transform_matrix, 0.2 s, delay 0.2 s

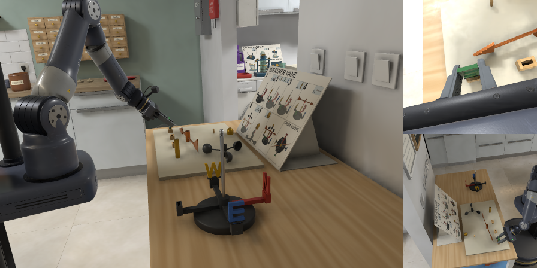R 510 249 52, 73 -16 -66, -22 -98 -1, 30. Base. Camera 133 -980 399, 37 88 -30, 91 -40 -5
matrix: 0.645 -0.221 0.732 0.510 -0.151 -0.975 -0.161 0.249 0.749 -0.007 -0.662 0.052; gripper: 0.030
base: 0.000 0.000 0.000

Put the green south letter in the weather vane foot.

matrix: 0.651 -0.221 0.726 0.509 -0.153 -0.975 -0.160 0.246 0.743 -0.007 -0.669 0.076; gripper: 0.000
